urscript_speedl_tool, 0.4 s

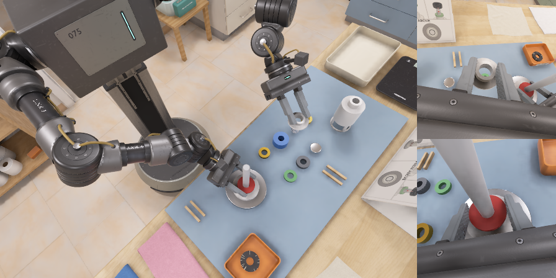R 27 772 227, 73 54 -42, -50 0 -87, 55. L 169 579 349, 36 55 -76, -91 0 -42, 30. Base. Camera 840, -11 88 45, 99 12 0

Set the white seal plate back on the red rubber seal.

speedl(in_tool([-0.003, 0.000, 0.003, 0.00, 0.00, 0.00]), a=5) # right
rq_move(141) # right
speedl(in_tool([0.000, 0.000, 0.000, 0.00, 0.00, 0.00]), a=5) # left
rq_move(193) # left
set_base([0.000, 0.000, 0.000])
